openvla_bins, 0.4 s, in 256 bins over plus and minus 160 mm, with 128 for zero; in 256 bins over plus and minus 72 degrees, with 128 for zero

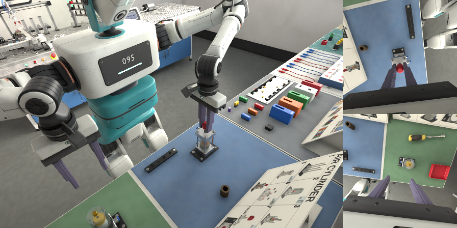R -224 163 530, 7 76 65, -76 46 -46, 71. L 134 49 755, 8 76 65, -61 -48 63, 25. Base. Camera 684, -7 -76 -65

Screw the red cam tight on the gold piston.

128 128 128 128 128 128 142 128 132 132 128 128 128 0 128 128 128
